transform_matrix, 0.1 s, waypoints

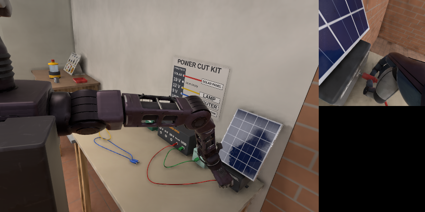R 114 -713 32, 29 -33 -90, -93 -32 -18, 3, tips 15 27 90, 15 47 92, 6 37 56, -8 35 50, -18 34 45. Base. Camera -376 -186 639, 87 -33 -37, -32 -94 8
matrix: 0.233 -0.929 0.286 0.114 -0.886 -0.325 -0.332 -0.713 0.402 -0.176 -0.899 0.032; gripper: 0.003; thumb: 0.015 0.027 0.090; index: 0.015 0.047 0.092; middle: 0.006 0.037 0.056; ring: -0.008 0.035 0.050; little: -0.018 0.034 0.045
base: 0.000 0.000 0.000

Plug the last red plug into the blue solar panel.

matrix: 0.236 -0.929 0.284 0.116 -0.885 -0.327 -0.333 -0.718 0.402 -0.173 -0.899 0.031; gripper: 0.000; thumb: 0.015 0.030 0.089; index: 0.016 0.044 0.090; middle: 0.006 0.037 0.055; little: -0.017 0.034 0.045
base: -0.001 0.000 0.000
